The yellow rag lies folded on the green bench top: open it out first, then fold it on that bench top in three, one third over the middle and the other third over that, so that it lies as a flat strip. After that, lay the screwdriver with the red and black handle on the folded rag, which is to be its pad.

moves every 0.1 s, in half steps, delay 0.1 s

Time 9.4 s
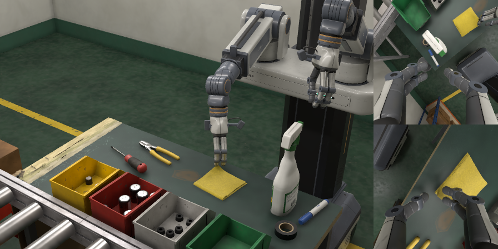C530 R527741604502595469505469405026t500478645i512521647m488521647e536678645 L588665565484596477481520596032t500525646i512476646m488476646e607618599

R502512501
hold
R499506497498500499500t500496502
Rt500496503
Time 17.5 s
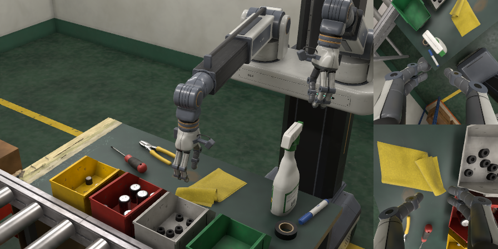C530 R503723565500600500448500415050t500466646i512533647m488533646e513662589 L588665565485596477481519596032t500525646i512476646m488476646e607618599

R541492520500540500500
R541494520500540500500
R543496521501538498500
R547500523500538500500
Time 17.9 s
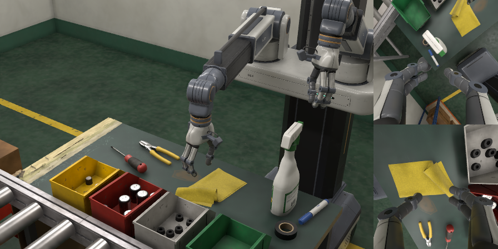C530 R511721569500600500426499433053t500464646i512534647m488534647e520660593 L588665565485596477481519596032t500525646i512476646m488476646e607618599

R548506524500538500500
R554514526500540500500
R558520528500540500500
R563528531499538502500
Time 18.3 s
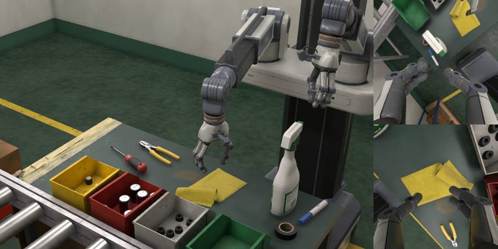C530 R522723574500600500410500456053t500464646i512534647m488534647e529662598 L588665565485596477481519596032t500525646i512476646m488476646e607618599

R565534532499538502500
R566536533499538502500
R561534530499536502500
R540522522500524500500
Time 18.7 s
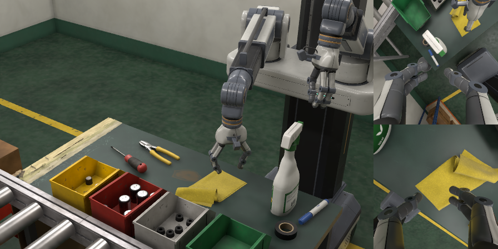C530 R535730580498600499402498483053t500464646i512534647m488534647e541668605 L588665565485596477481519596032t500525646i512476646m488476646e607618599

hold
hold
hold
R505522496
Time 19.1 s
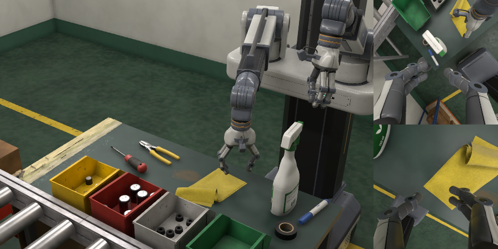C530 R540733583498600500400498493053t500464646i512534647m488534647e546670608 L588665565484596477481520596032t500525646i512476646m488476646e607618599

R509546489
R509550489
R506538494
R503526499
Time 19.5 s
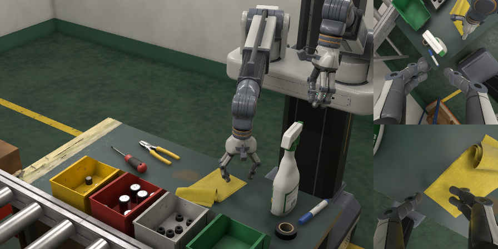C530 R541740581498600500400498493053t500464646i512534647m488534647e547676606 L588665565484596477481519596032t500525646i512476646m488476646e607618599

R501520503
R499510502
hold
hold
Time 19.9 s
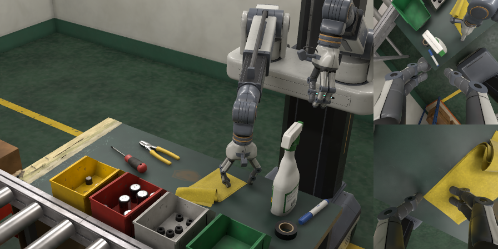C530 R541744581498600499400498493053t500464645i512534647m488534646e547679605 L588665566484596477481520596032t500525646i512476646m488476646e607618599

R499498502
R499492502
Rm500501500
hold
hold
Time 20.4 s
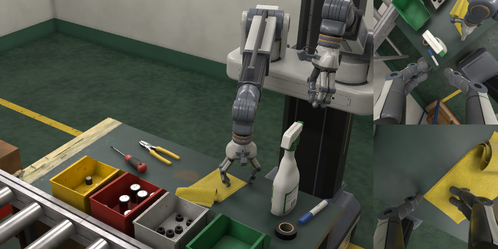C530 R541743581498600500400498493053t500464646i512534647m488535647e547679605 L588665565484596477481520596032t500525646i512476646m488476646e607618599

Rt500504500i500497500m500497500
R502498501
Rt500503500i500497500
Rt500503500i500497500m500498500
Rt500501500i500499500
hold
Rt500499500
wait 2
R496496502
R492494502
